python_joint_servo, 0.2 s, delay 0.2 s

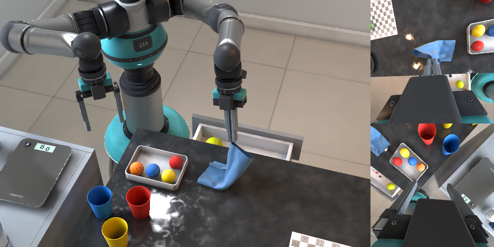R joints 137 51 -116 92 -69 94 -136, 433 -258 952, 18 -2 -98, -14 -99 0, 80. L joints 106 6 -90 39 93 -84 -15, 608 40 906, 33 -9 -94, -72 -67 -19, 3. Torso joints 28. Camera 1386 -457 1923, -63 29 -72, 45 89 -3
right.servo_j([2.385, 0.890, -2.020, 1.599, -1.204, 1.638, -2.374])
right.gripper.move(0.080)
left.servo_j([1.855, 0.111, -1.570, 0.687, 1.618, -1.475, -0.259])
left.gripper.move(0.003)
torso.move(0.028)

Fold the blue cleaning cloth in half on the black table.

right.servo_j([2.385, 0.889, -2.020, 1.599, -1.204, 1.638, -2.374])
left.servo_j([1.771, 0.152, -1.582, 0.639, 1.569, -1.402, -0.348])
left.gripper.move(0.005)
